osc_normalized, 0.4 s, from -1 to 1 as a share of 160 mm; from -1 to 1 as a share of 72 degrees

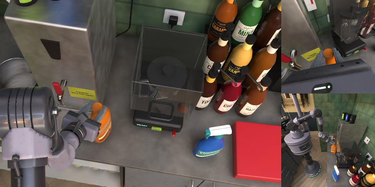R 389 391 247, 72 42 -55, 51 -86 1, 38. Camera 207 -32 1303, 29 33 -90, 81 -59 4

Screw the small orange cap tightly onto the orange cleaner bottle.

[0.002, 0.003, -0.007, 0.004, -0.004, -0.237, 0.48]
